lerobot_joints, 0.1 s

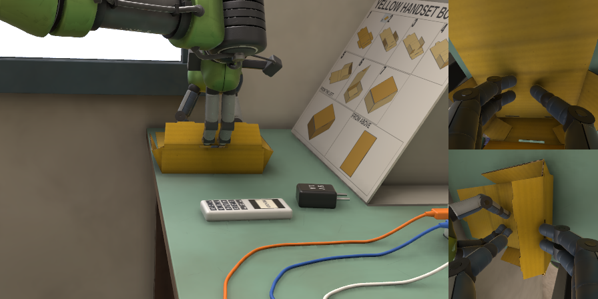R joints -24 1 83 69 -65 93, 433 100 74, 1 47 -88, -2 -88 -47, 41, tips 0 -29 146, 12 29 147, -12 29 147. L joints 6 -8 93 30 -57 156, 433 178 21, -15 -26 -95, 96 -26 -8, 17, tips 0 18 146, 12 -17 146, -12 -17 147. Torso joints 743. Base. Camera 281 -893 293, 16 95 -25, 99 -16 4
{"right_j1.pos": -23.5, "right_j2.pos": 1.2, "right_j3.pos": 82.6, "right_j4.pos": 68.9, "right_j5.pos": -64.8, "right_j6.pos": 93.4, "right_grip.pos": 33, "right_thumb_x.pos": 0.0, "right_thumb_y.pos": -29.3, "right_thumb_z.pos": 145.7, "right_index_x.pos": 11.5, "right_index_y.pos": 29.0, "right_index_z.pos": 147.0, "right_middle_x.pos": -11.5, "right_middle_y.pos": 28.9, "right_middle_z.pos": 147.0, "left_j1.pos": 6.0, "left_j2.pos": -8.4, "left_j3.pos": 93.0, "left_j4.pos": 29.5, "left_j5.pos": -57.5, "left_j6.pos": 155.6, "left_grip.pos": 14, "left_thumb_x.pos": 0.0, "left_thumb_y.pos": 17.6, "left_thumb_z.pos": 145.5, "left_index_x.pos": 11.5, "left_index_y.pos": -16.9, "left_index_z.pos": 146.4, "left_middle_x.pos": -11.5, "left_middle_y.pos": -16.7, "left_middle_z.pos": 146.7, "t1.pos": 743.3, "forward.pos": 0.0, "left.pos": 0.0, "turn_left.pos": 0.0}

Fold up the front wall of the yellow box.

{"right_j1.pos": -20.0, "right_j2.pos": 0.0, "right_j3.pos": 82.5, "right_j4.pos": 74.2, "right_j5.pos": -67.5, "right_j6.pos": 88.6, "right_grip.pos": 31, "right_thumb_x.pos": 0.0, "right_thumb_y.pos": -29.1, "right_thumb_z.pos": 145.7, "right_index_x.pos": 11.5, "right_index_y.pos": 26.8, "right_index_z.pos": 146.9, "right_middle_x.pos": -11.5, "right_middle_y.pos": 26.8, "right_middle_z.pos": 146.9, "left_j1.pos": 6.0, "left_j2.pos": -8.3, "left_j3.pos": 91.2, "left_j4.pos": 30.1, "left_j5.pos": -56.6, "left_j6.pos": 154.7, "left_grip.pos": 25, "left_thumb_x.pos": 0.0, "left_thumb_y.pos": 27.3, "left_thumb_z.pos": 147.6, "left_index_x.pos": 11.5, "left_index_y.pos": -25.6, "left_index_z.pos": 149.5, "left_middle_x.pos": -11.5, "left_middle_y.pos": -17.3, "left_middle_z.pos": 147.0, "t1.pos": 742.4, "forward.pos": 0.1, "left.pos": 0.1, "turn_left.pos": 0.0}
